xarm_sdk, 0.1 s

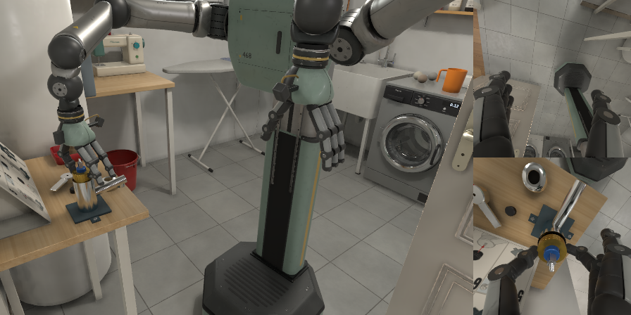R 620 -206 129, 0 0 -100, -38 92 0, 40, tips 0 -30 144, 23 83 143, 0 28 146, -23 83 143. L 422 333 331, 0 0 -100, 0 -100 0, 126, tips 0 76 145, 23 -74 147, 0 -74 147, -23 -74 147. Base. Camera 913 621 573, -67 -60 -44, -68 73 5
right.set_servo_cartesian([620.2, -206.4, 129.3, 179.9, -0.1, -157.5])
right.set_gripper_position(268)
right.move_thumb(0.0, -29.9, 144.1)
right.move_index(23.0, 82.6, 143.2)
right.move_middle(0.0, 27.5, 146.1)
right.move_ring(-23.0, 82.8, 143.0)
left.set_servo_cartesian([422.1, 332.8, 331.0, -180.0, 0.2, 0.0])
left.set_gripper_position(850)
left.move_thumb(0.0, 75.7, 144.9)
left.move_index(23.0, -74.1, 146.5)
left.move_middle(0.0, -74.1, 146.5)
left.move_ring(-23.0, -74.1, 146.5)
base.move(0.0, 0.0, 0.0)

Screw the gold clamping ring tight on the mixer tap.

right.set_servo_cartesian([619.3, -206.4, 130.7, 179.9, -0.1, -183.5])
right.set_gripper_position(169)
right.move_thumb(0.0, -3.0, 135.2)
right.move_index(23.0, 80.0, 144.1)
right.move_middle(0.0, -11.7, 128.0)
right.move_ring(-23.0, 80.4, 144.2)
left.set_servo_cartesian([422.2, 332.6, 331.5, -180.0, 0.1, 0.0])
base.move(-0.1, 0.0, 0.0)
